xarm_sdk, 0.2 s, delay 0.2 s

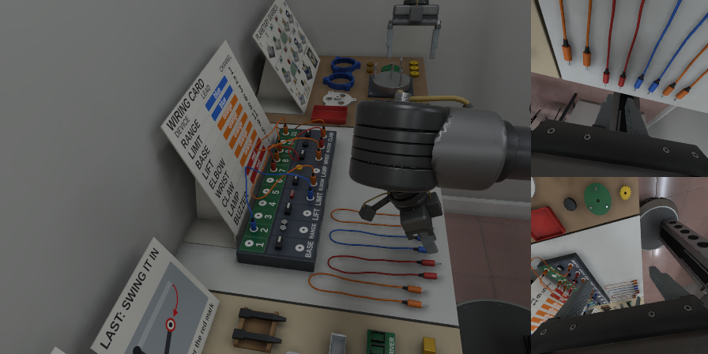R 380 -392 244, 0 42 -91, -100 0 0, 100. L 331 122 71, -43 -2 -90, 4 -100 0, 22. Base. Camera 469 762 739, 23 -75 -63, -97 -23 -8
right.set_servo_cartesian([380.2, -392.2, 244.5, 180.0, 25.1, -89.9])
right.set_gripper_position(772)
left.set_servo_cartesian([331.1, 122.3, 70.9, -179.9, 25.4, 2.3])
left.set_gripper_position(169)
base.move(0.0, 0.0, 0.0)

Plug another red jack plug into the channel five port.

right.set_servo_cartesian([380.5, -391.7, 244.0, 180.0, 25.0, -89.9])
left.set_servo_cartesian([334.3, 122.9, 45.9, -180.1, 35.8, 2.8])
base.move(0.1, 0.0, 0.0)
